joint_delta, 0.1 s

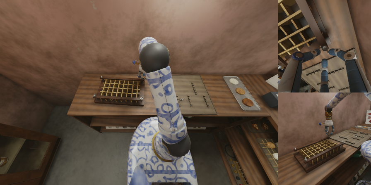R joints -30 38 -25 91 18 55 58, 556 111 117, 0 0 -100, 52 -86 1, 26, tips 0 -21 147, 19 11 146, -18 10 146. Torso joints 498. Base. Head 0 57. Camera 10 151 728, 54 0 -84, 0 -100 0

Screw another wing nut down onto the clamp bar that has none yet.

R554497571483448503246499t500500500i500499500m500500500 E500500
